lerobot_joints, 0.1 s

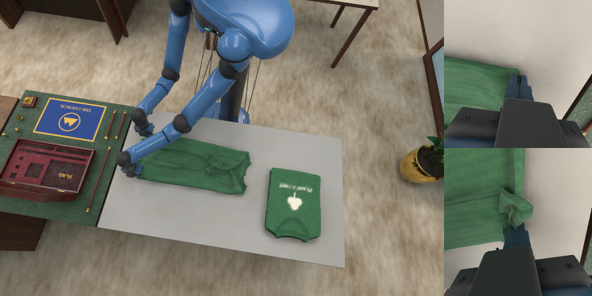R joints -32 26 78 1 -103 -16, 512 56 19, 0 2 -100, 75 -67 -1, 3. L joints 1 42 50 -1 -92 47, 668 232 19, 0 2 -100, 75 -66 -1, 5. Torso joints 611. Base. Camera 553 797 1396, -24 -30 -92, -84 54 4
{"right_j1.pos": -31.8, "right_j2.pos": 25.7, "right_j3.pos": 77.8, "right_j4.pos": 1.0, "right_j5.pos": -103.2, "right_j6.pos": -16.2, "right_grip.pos": 3, "left_j1.pos": 1.3, "left_j2.pos": 41.7, "left_j3.pos": 50.3, "left_j4.pos": -1.0, "left_j5.pos": -92.0, "left_j6.pos": 47.0, "left_grip.pos": 6, "t1.pos": 610.8, "forward.pos": 0.0, "left.pos": 0.0, "turn_left.pos": 0.0}

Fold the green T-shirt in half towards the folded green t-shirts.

{"right_j1.pos": -33.1, "right_j2.pos": 24.4, "right_j3.pos": 83.2, "right_j4.pos": -0.5, "right_j5.pos": -105.2, "right_j6.pos": -15.3, "right_grip.pos": 0, "left_j1.pos": 1.8, "left_j2.pos": 38.3, "left_j3.pos": 59.5, "left_j4.pos": -1.1, "left_j5.pos": -95.3, "left_j6.pos": 46.4, "left_grip.pos": 1, "t1.pos": 611.0, "forward.pos": 0.0, "left.pos": 0.0, "turn_left.pos": 0.0}
